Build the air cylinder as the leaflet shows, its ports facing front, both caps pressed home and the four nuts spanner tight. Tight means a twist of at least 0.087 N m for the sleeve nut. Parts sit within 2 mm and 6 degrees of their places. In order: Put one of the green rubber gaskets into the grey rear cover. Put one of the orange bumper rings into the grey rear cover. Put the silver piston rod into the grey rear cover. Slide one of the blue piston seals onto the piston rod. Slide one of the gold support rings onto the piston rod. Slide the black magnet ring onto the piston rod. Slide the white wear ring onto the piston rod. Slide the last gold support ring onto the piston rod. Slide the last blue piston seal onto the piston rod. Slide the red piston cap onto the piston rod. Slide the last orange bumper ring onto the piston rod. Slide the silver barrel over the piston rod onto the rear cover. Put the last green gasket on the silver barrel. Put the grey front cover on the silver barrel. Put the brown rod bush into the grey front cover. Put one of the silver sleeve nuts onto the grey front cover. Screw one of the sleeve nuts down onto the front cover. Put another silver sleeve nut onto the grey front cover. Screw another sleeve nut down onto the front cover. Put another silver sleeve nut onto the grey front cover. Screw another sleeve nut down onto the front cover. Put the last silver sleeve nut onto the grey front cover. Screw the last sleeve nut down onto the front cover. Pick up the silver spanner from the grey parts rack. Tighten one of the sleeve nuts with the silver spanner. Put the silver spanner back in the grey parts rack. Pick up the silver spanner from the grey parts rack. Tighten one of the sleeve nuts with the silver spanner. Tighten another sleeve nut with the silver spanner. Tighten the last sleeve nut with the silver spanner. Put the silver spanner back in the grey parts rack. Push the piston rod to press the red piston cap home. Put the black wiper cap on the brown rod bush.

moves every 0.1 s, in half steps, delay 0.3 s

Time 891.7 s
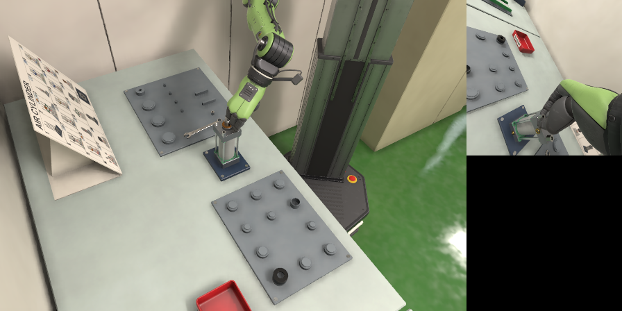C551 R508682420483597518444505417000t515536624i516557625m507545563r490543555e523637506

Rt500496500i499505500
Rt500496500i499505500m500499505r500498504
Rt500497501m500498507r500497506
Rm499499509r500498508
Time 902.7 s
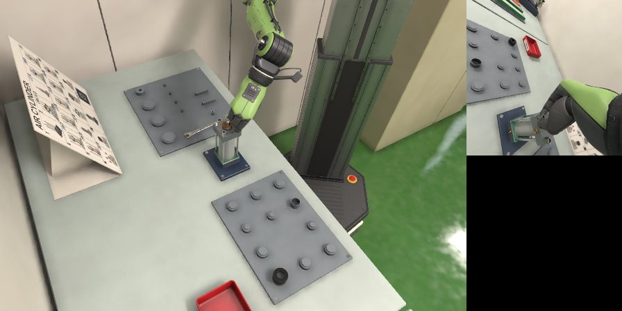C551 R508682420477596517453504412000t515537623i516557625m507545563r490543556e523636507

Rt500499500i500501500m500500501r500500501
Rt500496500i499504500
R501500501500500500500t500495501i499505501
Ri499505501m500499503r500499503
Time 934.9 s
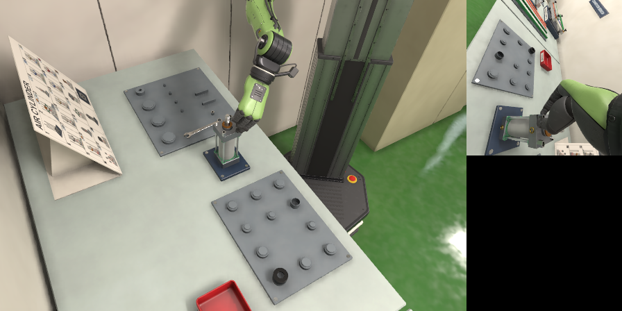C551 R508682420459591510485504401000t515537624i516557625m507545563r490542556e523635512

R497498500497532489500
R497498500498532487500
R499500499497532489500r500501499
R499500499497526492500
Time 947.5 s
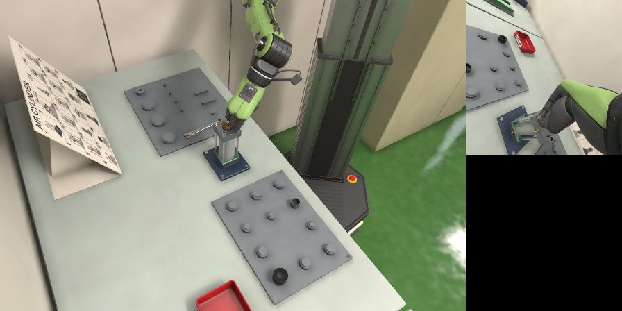C551 R508682420482597518445505417000t511539623i517553624m507545563r490543556e523637506

Rt502493500i499509500m500499505r500499505
Rt503494501m500499507r500499505
Ri499505501r500499506
Rm499500504
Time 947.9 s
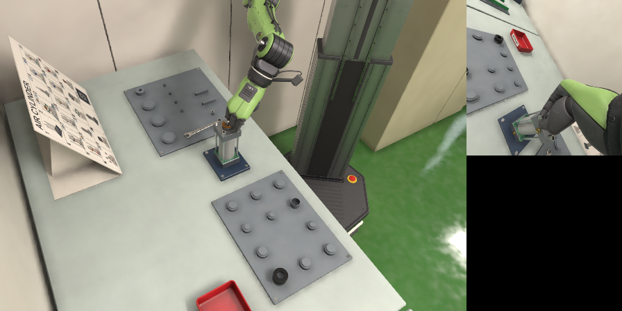C551 R508682420483597517443505418002t512534623i516559625m507544567r490541559e523637506

Rr500500503
R503502497503492503500m499500502
R504502498503484505500r500500501
R503502500503476508500
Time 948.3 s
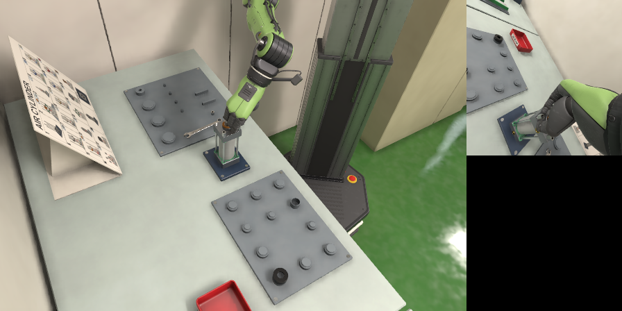C551 R508682420483597517443505418008t515530624i515564625m507543573r490540565e523636506

R503502503503470511500
R504500501503468511500
R504500501503468511500
R504500498505468512500
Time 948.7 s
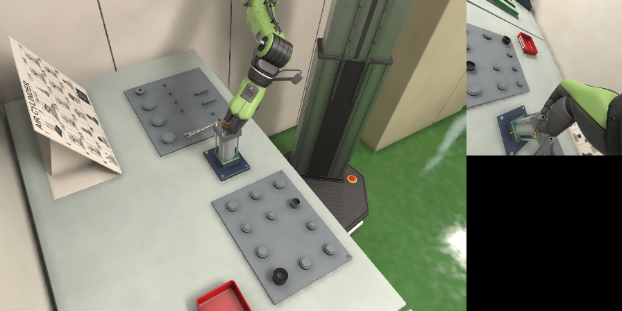C551 R508682420475595516457504410008t515530624i515564626m506544574r490540566e523636508

R504502501504468514500
R504502501504468514500
R503502503504470514500
R504500501504470514500
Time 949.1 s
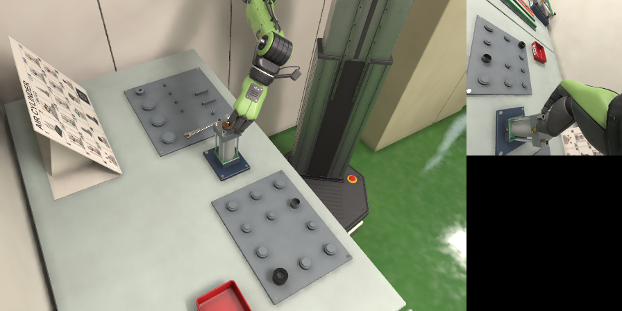C551 R508682420463592512478504402008t515530624i515564626m506544574r490540566e523635511

R504500501504470514500
R504502501502470515500
R503502503502470515500
R503502503502470515500
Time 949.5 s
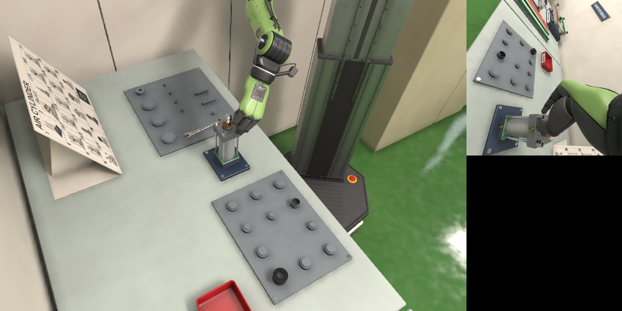C551 R508682420452587505500506400008t515530624i515564626m506544574r490540566e522634514

R504502504502472515500t500501500i500498500
R503502503502476513500t501505499i501494499m500500499r500500499
R503502503502482510500t500501500i500499500m501500500r500499500
R501502501i500501500
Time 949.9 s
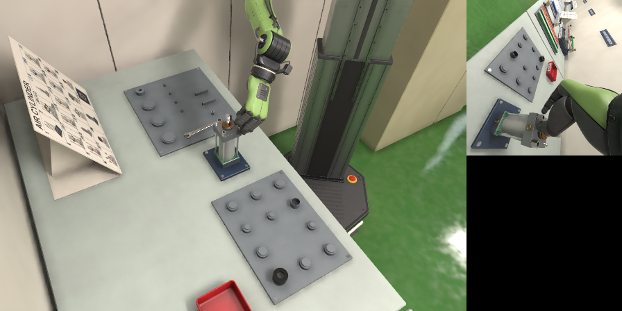C551 R508682420443582496518508402008t515530624i515564626m506544574r490540566e521632517

Ri500502500m500500501r500500501
R500500500500500500500
Rt500504500i500496500
Rt500505500
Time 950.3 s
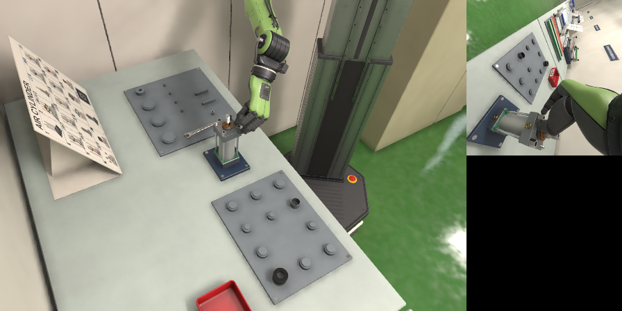C551 R508683420439579491528510405006t515532624i516562625m506544574r490540566e521631519

Ri500496500
Rt501504499i501496499m500500499r500500499
Rt501508497i501492497m500500497r500500497
Rt501513495i502488495
Rt501512496i502489496m500500497r500500497
R501500499500506497500i502489496m500500497r500500497
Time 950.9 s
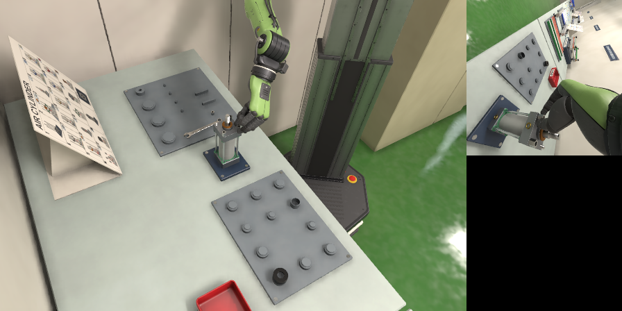C551 R508683420439579491528510405000t515536624i516559625m506544574r490540566e521631519

R500498497500514492500m500500497r500500497
R499498499498522487500m500500497r500500497
R499498499498526485500m500500497r500500497
R499498499498528485500
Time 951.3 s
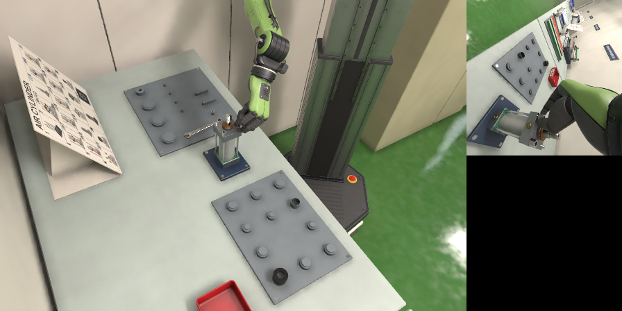C551 R508683420440579491527510404000t515537624i516557625m506544570r490540562e521631518

R497498497498530485500m500500497r500501498
R497498497498530485500
R497498497498530485500m500500497r500501498
R497498497496530486500
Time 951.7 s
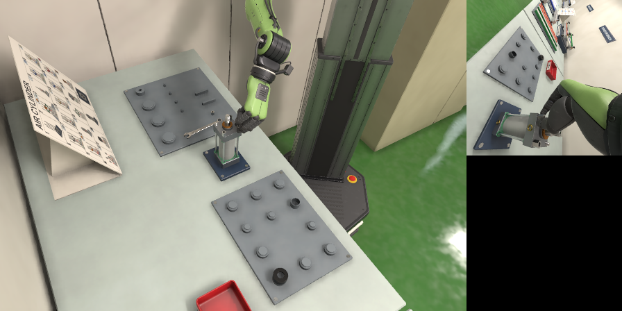C551 R508683420448586501508506400000t515537624i516557625m506544567r490540558e522633515

R497498497496532486500
R496498499496532486500t502512496m500501499r500502499
R497500500496532486500
R497500500498532487500t502509497
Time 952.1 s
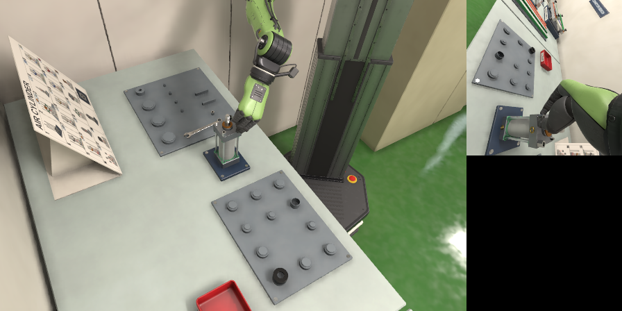C551 R508683420459591510486504401000t515537624i516557625m506544563r490542556e523635512

R496500499497532489500
R496500499497532489500
R497500500497530489500
R497500500497526492500
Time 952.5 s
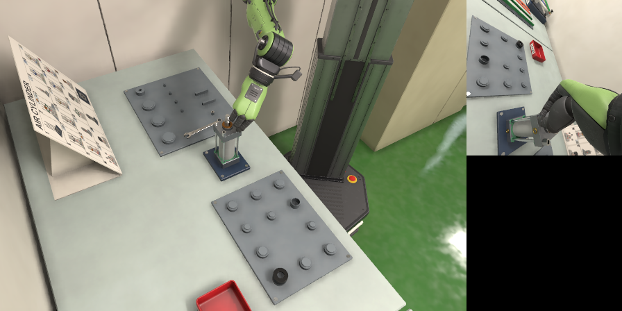C551 R508683420471595516464504407000t515540623i517554624m506545563r490543555e523636508

R497500500498520493500t501507498i500494498
R499500501498512496500t500501499i500498499m500500501
R500500500t500497500i500502500r500499501
Rt501494500i500505500m500499502r500499502
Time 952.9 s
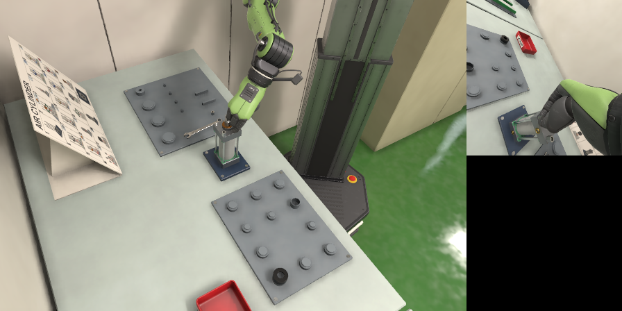C551 R508683420482597518446505416000t514540623i517554624m506545563r490543555e524637506

Ri500505501m500499502r500499502
Rt500496501i499504501m500499503r500499503
Rt500497501i499503501m500499505r500499504
Rr500499504
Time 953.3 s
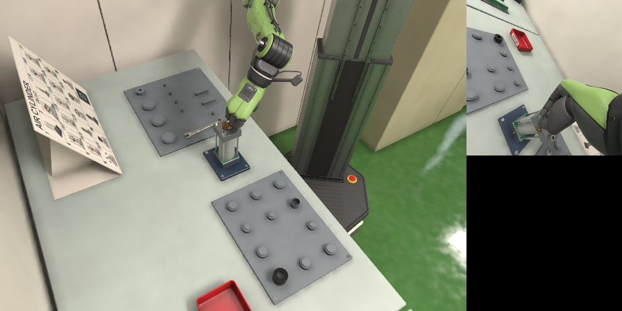C551 R508683420483597518443505418001t514535623i517557624m507544564r490542557e524637505

Rm499500504r500499503
Rt500499500i499502500m499500503r500499503
hold
Rm500500502r500500502
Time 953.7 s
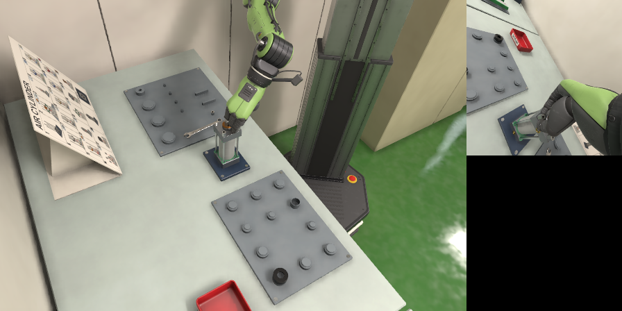C551 R508682420483597518443505418005t514532624i516561625m507543569r490541561e523637505

Rt501499500r500500502
Rm500501502
hold
R500502500501498501500
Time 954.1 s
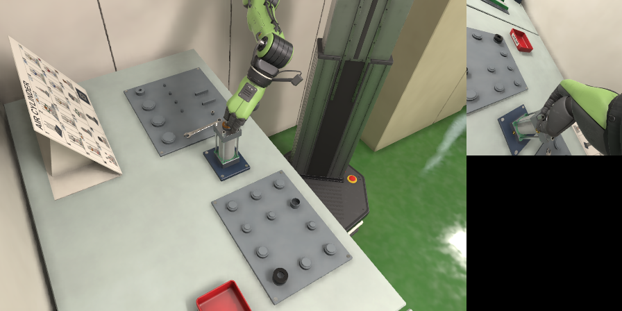C551 R508682420483597518443505418007t514531624i516563625m507543572r490540564e523637506

R500500500502490504500
R503500500503482505500
R504500501503476508500
R504500501503470511500i500501500
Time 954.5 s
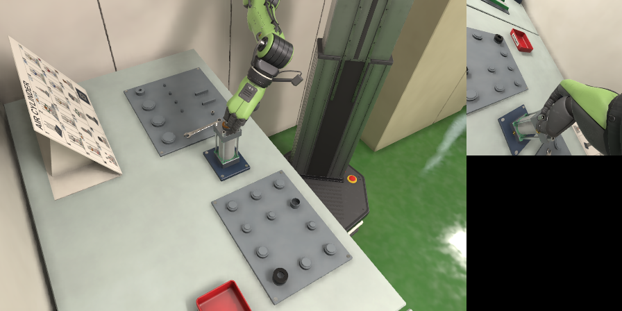C551 R508682420483597518444505417008t515530624i515563625m507544574r490540565e523637506

R504500501503468511500r500500501
R504500501502468513500
R503500500502468513500
R503502500504468514500
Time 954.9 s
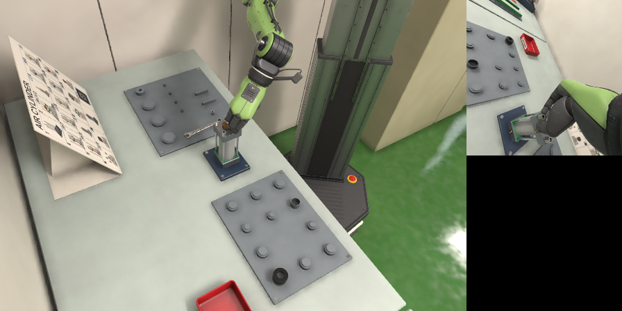C551 R508682420473595516460504408008t515530624i515563625m507544574r490540565e523636509

R504502501504468514500
R504502501504468514500
R504500501504470514500
R504500501504470514500
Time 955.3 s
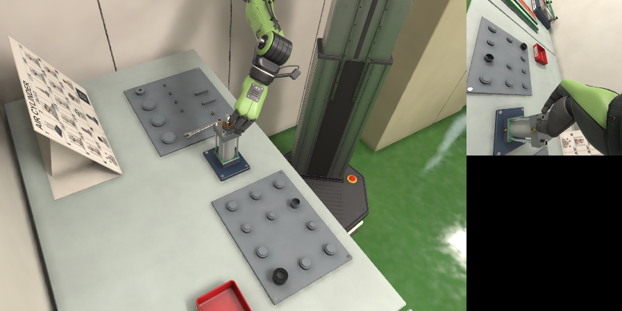C551 R508682420461591511482504402009t515530624i515564625m507544574r490540566e522634512

R503502503502470515500
R503502503502470515500
R503502503504470517500
R504502501502472515500t500502500i500498500
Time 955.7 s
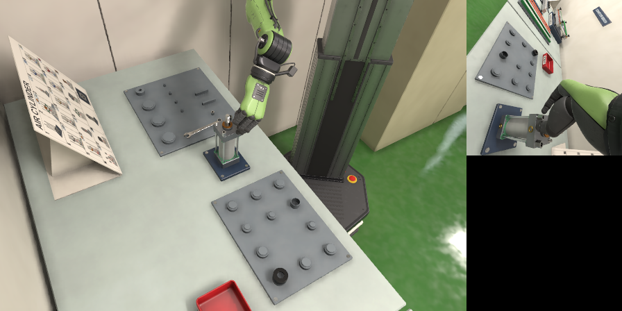C551 R508682420450587503504506400009t515530624i515564625m507544574r490540566e522633515

R503502503502478513500t500503500r500500499
R503502503502486510500t499500500i500501500r500500499
R501502501502492504500t500501500i500499500
Rt501506499i501495499m500500499r500500499
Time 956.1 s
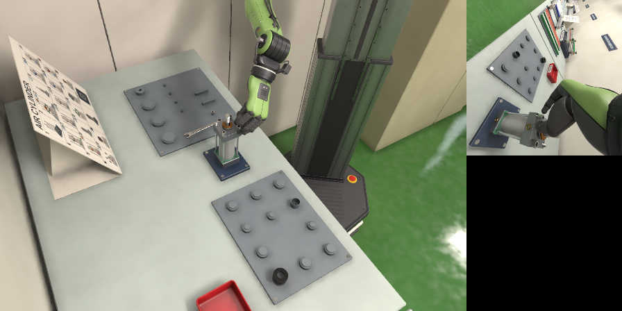C551 R508683420441580493524509403007t515531624i515563625m507544574r490540566e521631518

R500500500500500500500t500500501i500498500m500500501r500500501
Rt500503500i500499500m500499500r500500501
Rt500507498i500495499m500500498r500500498
Rt501513496i502489497m500500497
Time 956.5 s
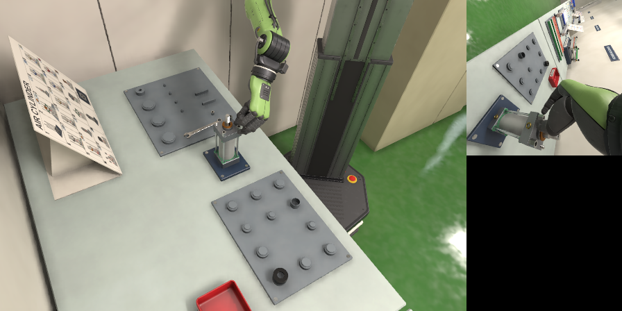C551 R508683420439579491528511405002t515534624i516560624m507544573r490540565e521631519

Rm500500497r500500497
R501500499500502500500m500500497r500500497
R501500499498508496500t501511496m500500497r500500497
R500498497498516490500i501491497m500500497r500500497
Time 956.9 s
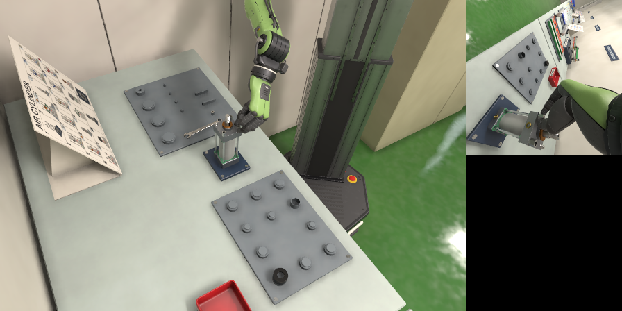C551 R508683420439579491528511405000t515536624i516558624m507544571r490540563e521631519

R498498496498522487500m500500497r500500497
R498498496498526485500
R500498497498530485500m500500497r500501498
R497498497498530485500
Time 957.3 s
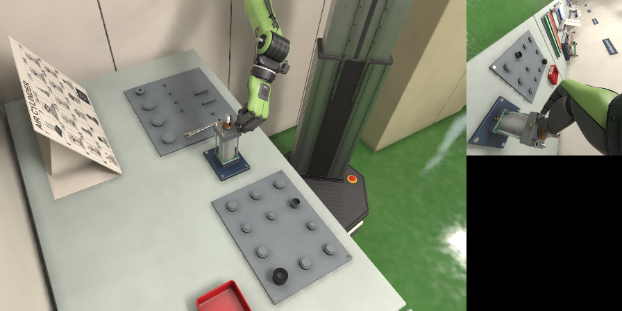C551 R508683420443582496519508402000t516537624i516558624m507544567r490540559e522632517

R497498497498530485500
R499498499496530486500m500501498r500501499
R497498497496532486500
R497498497496532486500
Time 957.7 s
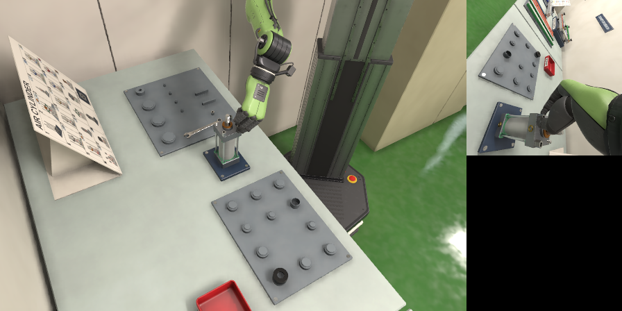C551 R508683420451587504501505400000t516537623i516558624m507544565r490541557e522633515

R497498497496532486500r499501499
R497500500496532486500
R497498500495532488500r500501499
R496498499497532489500
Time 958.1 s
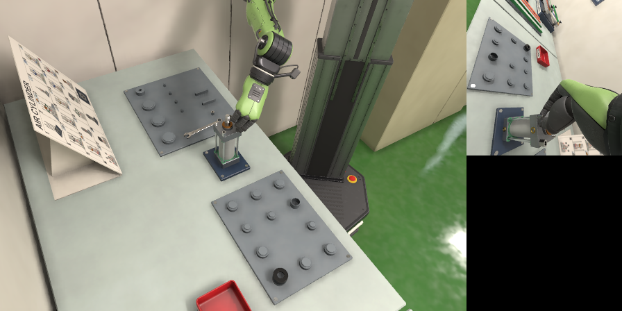C551 R508683420464593512476504403000t515540623i517554623m507545563r490542556e523635511

R496500499497532489500
R499500499497530489500
R499498499497524492500t501508498
R497500500500518494500t501505499i500496499
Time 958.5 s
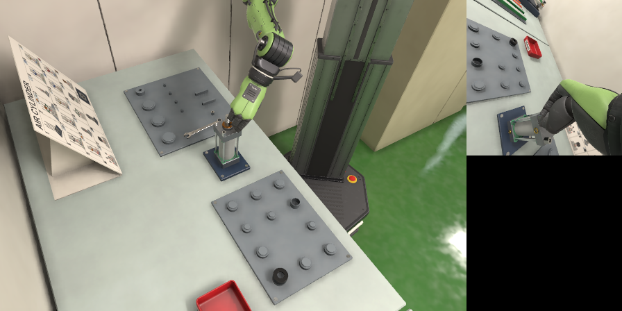C551 R508683420476596517455504411000t515540622i517554623m507545563r490543555e523636507

R499500499500510497500t501500500i500499500m500500501r500500501
Rt501498500i500501500
Rt501496500i500504500
Rm500500501r500499501
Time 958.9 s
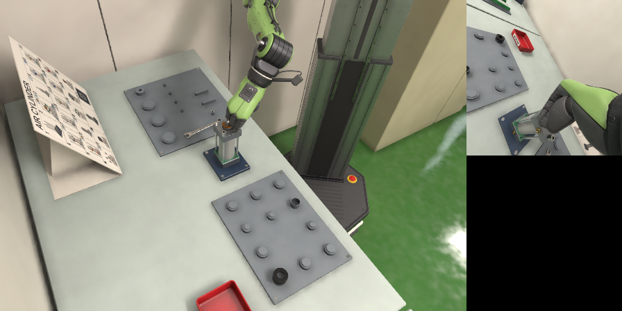C551 R508683420483597518443505418000t514540623i516554624m507545563r490543555e524637506

Rt500497500m500499501r500499501
Rt500497501i499503501m500499505r500498504
Rt500497501i499503501m499499507r500498506
R500500500500498500500t500497501i499503501
